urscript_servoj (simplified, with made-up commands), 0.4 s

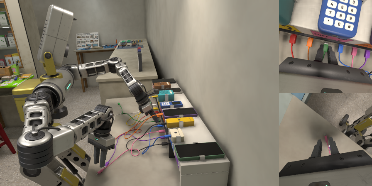R joints 88 76 -97 136 87 -99 -166, 261 -307 52, -18 -18 -97, -72 70 0, 25. L joints 97 8 -107 83 70 -67 80, 546 -21 63, 48 -2 -88, -5 -100 0, 15. Torso joints 336. Base. Camera 393 -988 610, 7 93 -37, 99 -10 -6
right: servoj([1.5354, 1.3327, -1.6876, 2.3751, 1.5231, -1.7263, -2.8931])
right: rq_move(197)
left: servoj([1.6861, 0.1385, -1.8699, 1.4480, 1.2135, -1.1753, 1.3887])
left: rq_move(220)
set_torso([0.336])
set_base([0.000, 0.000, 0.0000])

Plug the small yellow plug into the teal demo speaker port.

right: servoj([1.5348, 1.3309, -1.6880, 2.3711, 1.5233, -1.7259, -2.8953])
left: servoj([1.6802, 0.1347, -1.8696, 1.4215, 1.2079, -1.1646, 1.3713])
left: rq_move(255)
set_base([0.000, 0.000, -0.0003])
